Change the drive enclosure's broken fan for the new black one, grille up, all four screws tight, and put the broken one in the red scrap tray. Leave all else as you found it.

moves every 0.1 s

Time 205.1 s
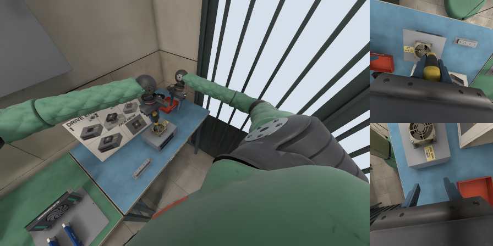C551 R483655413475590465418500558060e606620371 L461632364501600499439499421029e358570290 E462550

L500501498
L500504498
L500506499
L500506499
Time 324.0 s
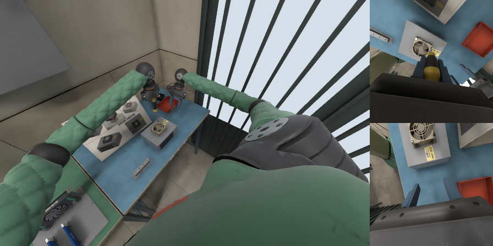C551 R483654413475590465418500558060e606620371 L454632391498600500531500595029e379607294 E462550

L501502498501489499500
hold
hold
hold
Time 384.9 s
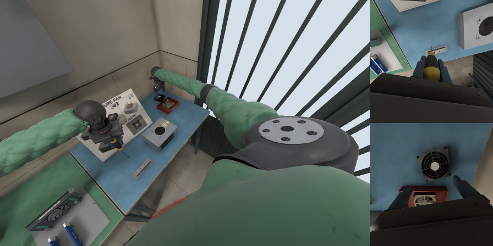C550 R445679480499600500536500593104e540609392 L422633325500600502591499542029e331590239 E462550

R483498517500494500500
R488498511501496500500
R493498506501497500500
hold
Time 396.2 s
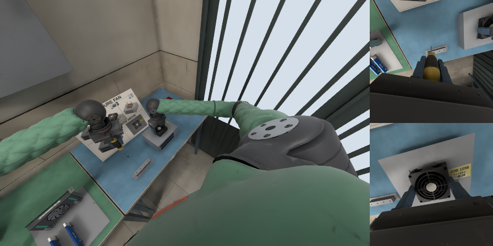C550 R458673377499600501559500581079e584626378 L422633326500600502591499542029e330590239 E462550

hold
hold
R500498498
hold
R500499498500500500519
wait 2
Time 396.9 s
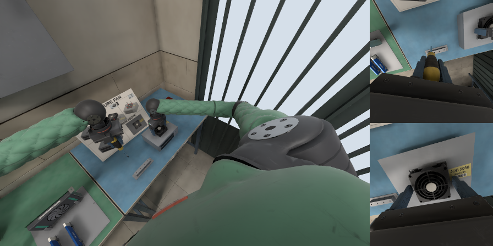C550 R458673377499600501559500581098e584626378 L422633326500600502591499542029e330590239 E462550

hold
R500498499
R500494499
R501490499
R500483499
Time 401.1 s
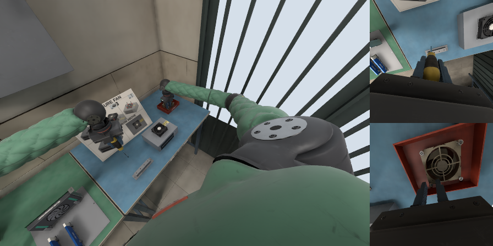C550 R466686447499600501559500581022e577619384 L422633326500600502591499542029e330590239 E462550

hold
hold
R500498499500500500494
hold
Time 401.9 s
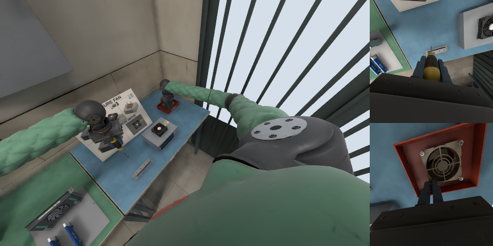C550 R466686447499600501558499581008e577619384 L422633326500600502591499542029e330590239 E462550

R500498499500500500497
R500498499
hold
hold
R500497498
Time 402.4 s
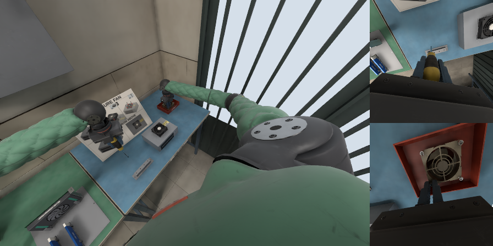C550 R466686447499600501558499581008e576619384 L422633326500600502591499542029e330590239 E462550

R500495498
R500494498
R500493499
R500491499
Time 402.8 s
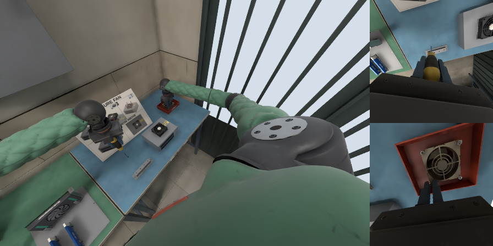C550 R466684447499600501558499581008e577618385 L422633326500600502591499542029e330590239 E462550

R500490498
R500489498
R500489498
R500489499
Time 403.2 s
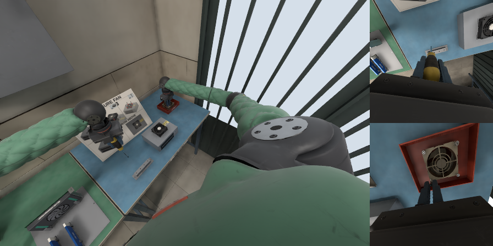C550 R466680447499600501558499581008e577617385 L422633326500600502591499542029e330590239 E462550

R500489499
R500488499
R500489499
R500490498
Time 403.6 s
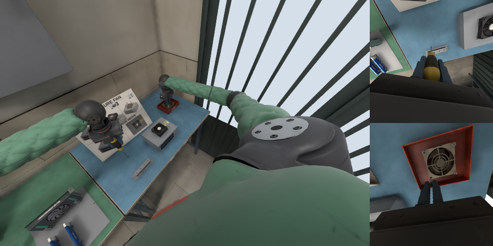C550 R466676447499600501558499581008e578616386 L422633326500600502591499542029e330590239 E462550

R500491498
hold
R500497499
hold
hold
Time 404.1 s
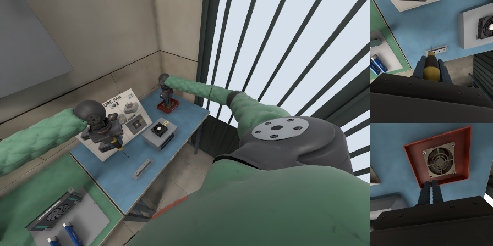C550 R466675447499600501558499581008e578615386 L422633326500600502591499542029e330590239 E462550

R500497496
R501495493
R502491487
R502488482
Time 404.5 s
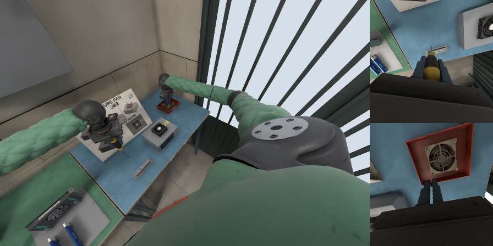C550 R467673444499600501558499581008e580615386 L422633325500600502591499542029e330590239 E462550

R503485476e504497501
R503483471
R504480468
R503480466499500500500
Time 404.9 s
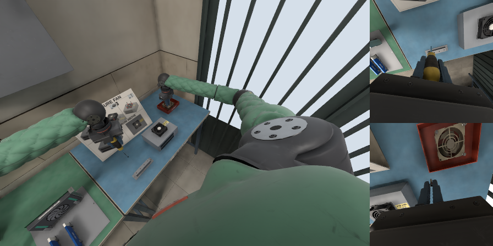C550 R468666432499600501558499581008e586613385 L422633326500600502591499542029e330590239 E462550

R504479467
R503480467
R502482465
R501484464
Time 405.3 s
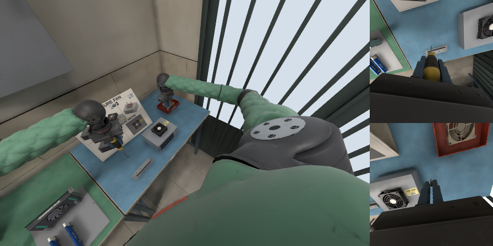C550 R469658418499600501558500581008e591612384 L422633326500600502591499542029e330590239 E462550

R498489464
R495493462
R493498461
R492499461
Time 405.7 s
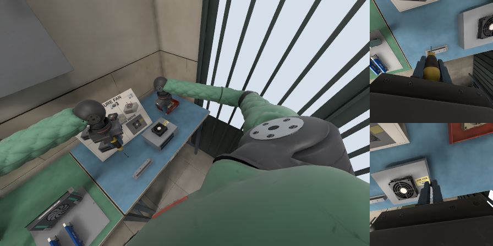C550 R467657402499600501559500581008e592613383 L422633326500600502591499542029e330590239 E462550

R492499461
R492498462
R492498461
R492499460
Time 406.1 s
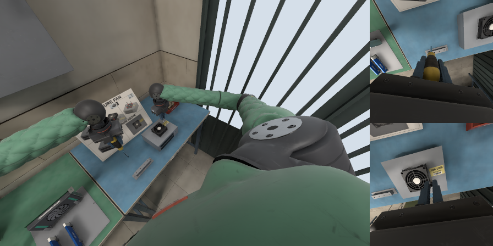C550 R464656386499600501558500581008e590617381 L422633326500600502591499542029e330590239 E462550

R493500461
R493500461e487510498
R493500464
R494500467
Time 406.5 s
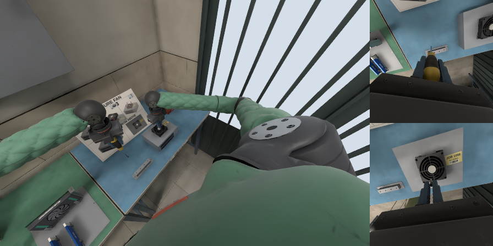C550 R461657371499600501558500581008e586621380 L422633326500600502591499542029e330590239 E462550

R496503474
R497505483
R498506490
R499505496
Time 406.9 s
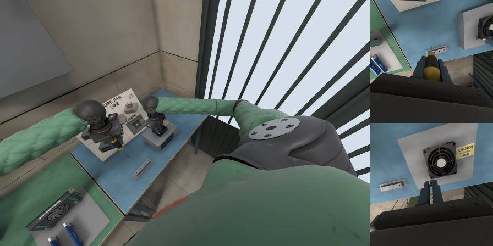C550 R460660365499600501558500581008e584625379 L422633326500600502591499542029e331590240 E462550

hold
hold
hold
R500499498501499499500
R500501499502499499500
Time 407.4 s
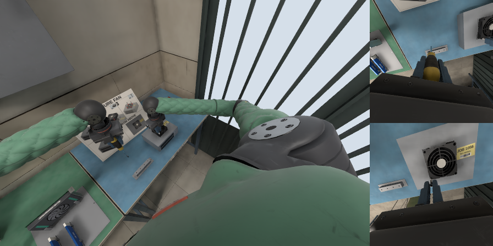C550 R460661365500600501558499581008e584625379 L422633326500600502591499542029e330590239 E462550

R500501499503500499500
R501501498503500498500
R500501498502500498500
R499501499502500499500
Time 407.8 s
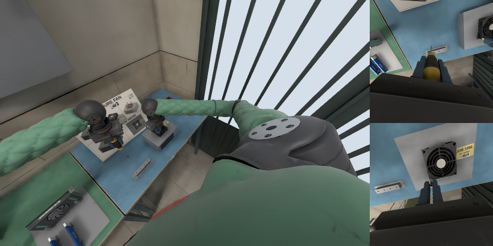C550 R460662365502600504558495581008e583625379 L422633326500600502591499542029e330590240 E462550

hold
hold
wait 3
R500499497
hold
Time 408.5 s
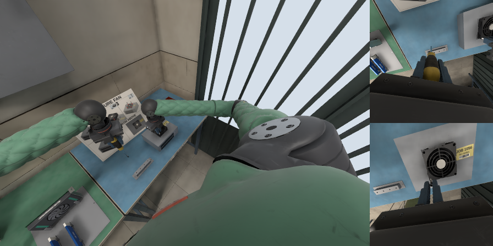C550 R460662365502600506558494581008e582626379 L422633326500600502591499542029e330590240 E462550

hold
hold
R500499499
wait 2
R500500499
hold
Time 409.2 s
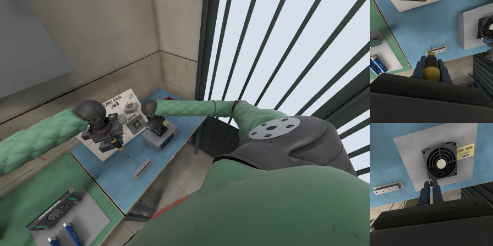C550 R460663365502600506558494581008e582626379 L422633326500600502591499542029e330590240 E462550

R500501498
R500501498
R500502498
R500502499
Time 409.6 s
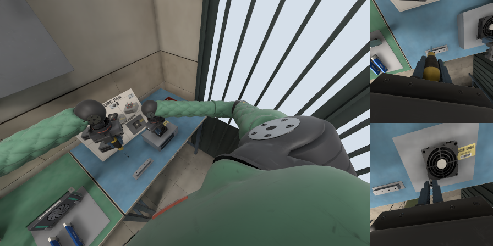C550 R460664365502600505558494581008e583626379 L422633326500600502591499542029e330590240 E462550

R500502499
R500502499
R500503498
R500503498
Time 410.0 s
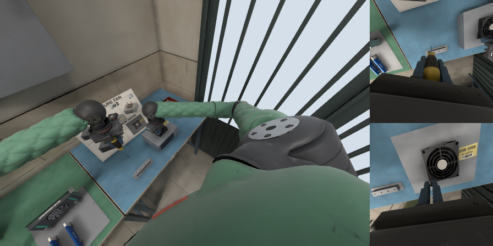C550 R460666365502600506558494581008e583627378 L422633326500600502591499542029e330590240 E462550

R500503499
R500503499
R500503499
R500503499
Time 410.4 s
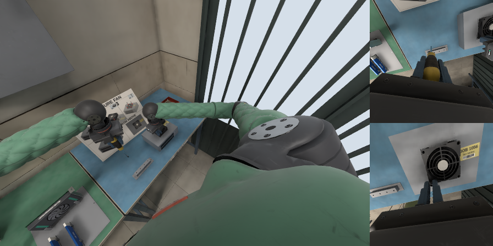C550 R460668365502600506558494581008e583627378 L422633326500600502591499542029e330590240 E462550

R499503499
hold
R500500498
hold
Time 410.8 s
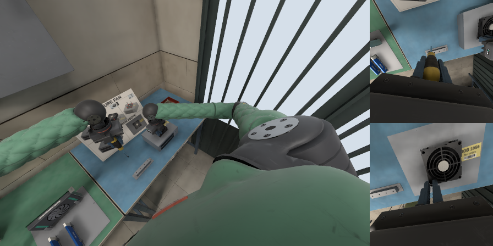C550 R460669365502600506558494581008e583627377 L422633326500600502591499542029e330590240 E462550

hold
hold
hold
hold
hold
